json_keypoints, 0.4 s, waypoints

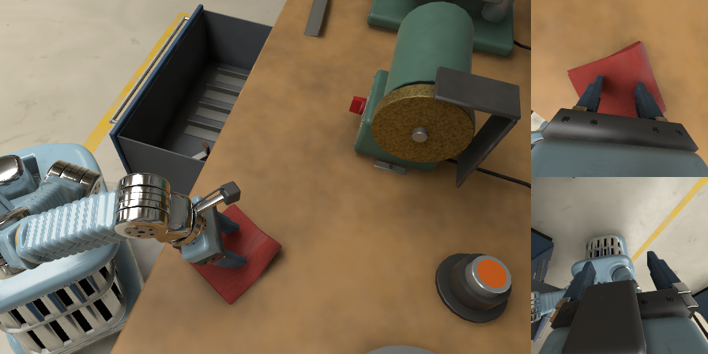R 424 -203 941, 0 0 -100, 0 -100 0, 94. L 470 471 904, 13 52 -85, 97 -24 0, 57. Camera 733 368 1574, -46 28 -84, 45 89 4
{"right": {"points": [424.1, -203.6, 1061.1, 424.0, -146.5, 941.2, 424.0, -260.5, 941.1]}, "left": {"points": [454.8, 408.6, 1005.6, 507.5, 461.6, 904.2, 433.0, 479.9, 904.0]}}

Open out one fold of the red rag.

{"right": {"points": [424.9, -203.8, 1060.6, 424.8, -146.7, 940.6, 424.8, -260.7, 940.6]}, "left": {"points": [441.7, 429.2, 1003.7, 499.1, 475.5, 901.5, 427.1, 502.3, 902.2]}}
